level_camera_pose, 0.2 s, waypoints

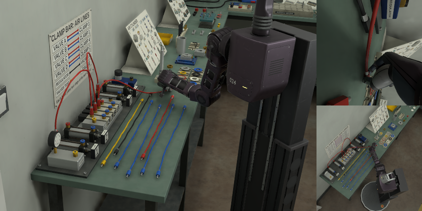R 88 914 2022, 56 67 49, -67 2 74, 0, tips 13 32 103, 13 51 105, 5 37 57, -8 34 51, -17 33 46. Base. Camera 924, 1 45 89, 100 -3 0
R522729756556567549433502574000t500500500i500500500m500500500r500500500l500500500 B500500500

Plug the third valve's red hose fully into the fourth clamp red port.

R522727756556567549433502574000t505535478i509463475m500500497r499500498l500500498
